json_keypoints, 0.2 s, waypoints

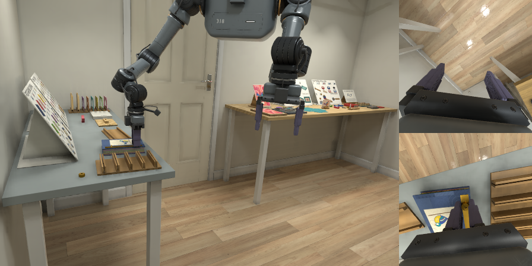R 385 -326 45, 0 0 -100, 73 68 0, 18. L 565 234 227, 0 0 -100, 0 100 0, 94. Base. Camera 1318 238 397, -92 -28 -27, -31 95 6
{"right": {"points": [385.3, -325.2, 165.4, 371.3, -338.8, 45.5, 399.5, -312.6, 45.4]}, "left": {"points": [565.3, 233.8, 346.9, 565.3, 290.8, 226.8, 565.3, 176.8, 226.9]}, "base": [0.0, 0.0, 0.000]}

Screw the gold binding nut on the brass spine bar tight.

{"right": {"points": [384.1, -324.4, 161.6, 376.6, -331.5, 41.6, 391.8, -318.3, 41.5]}, "left": {"points": [565.0, 234.1, 346.9, 565.0, 291.1, 226.9, 565.0, 177.1, 226.9]}, "base": [0.0, 0.1, 0.000]}
